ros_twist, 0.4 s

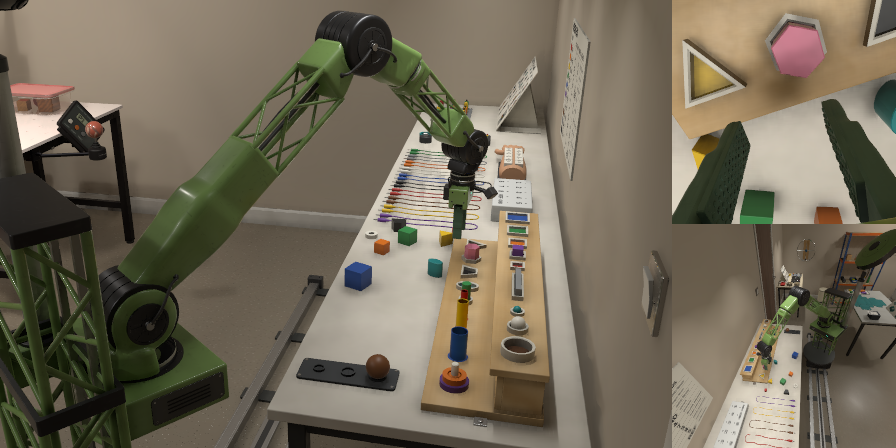R 962 -9 83, 0 0 -100, -84 -54 0, 54. Base. Camera -374 -1150 826, 58 72 -38, 78 -63 0

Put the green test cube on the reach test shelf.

twist: {linear: {x: -0.023, y: 0.216, z: -0.006}, angular: {x: 0.01, y: 0.01, z: -0.53}}
gripper: {position: 0.054}
cmd_vel: {linear: {x: 0.000, y: 0.000}, angular: {z: 0.000}}
